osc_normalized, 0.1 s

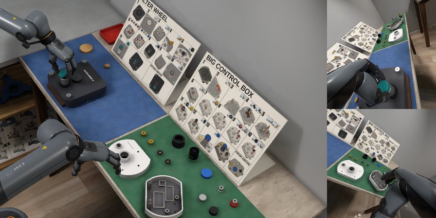R 464 -317 1095, 0 0 -100, 100 0 0, 96, tips 17 -13 122, 29 106 123, 6 107 125, -18 107 121. L 480 261 977, 0 0 -100, -78 63 0, 29, tips 17 -23 123, 25 -69 124, 6 -69 124, -13 -42 59. Base. Camera 291 -1117 2180, 30 64 -71, 93 -35 8

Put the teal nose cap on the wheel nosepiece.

[0.000, 0.000, 0.000, 0.000, 0.000, 0.000, -1.00, 0.000, 0.000, 0.000, 0.000, 0.000, 0.000, 0.000, 0.000, 0.000, 0.000, 0.000, 0.000, -0.001, -0.001, -0.008, 0.000, 0.000, 0.000, 0.69, 0.000, 0.000, 0.000, 0.000, 0.000, 0.000, 0.000, 0.000, 0.000, 0.000, 0.000, 0.000, 0.000, 0.000, 0.000]
